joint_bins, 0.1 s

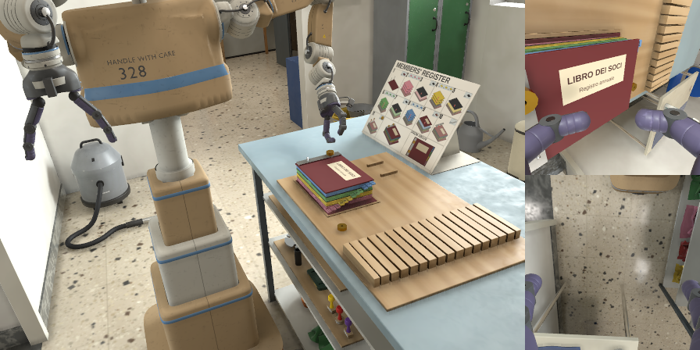R joints 126 7 -126 60 -84 46 43, 469 -217 394, 0 0 -100, 0 100 0, 126, tips 0 -74 146, 0 74 147. L joints 35 107 -115 125 33 -3 -101, 237 474 155, 71 -17 -69, 71 10 70, 36, tips 0 27 130, 0 -26 130. Torso joints 651. Base. Camera 1310 -108 679, -85 26 -46, 34 93 -10

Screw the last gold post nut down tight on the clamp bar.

128 128 128 128 128 128 128 255 128 128 128 128 128 128 134 115 135 127 120 112 172 74 128 128 128 128 128 128 128 128 128 128
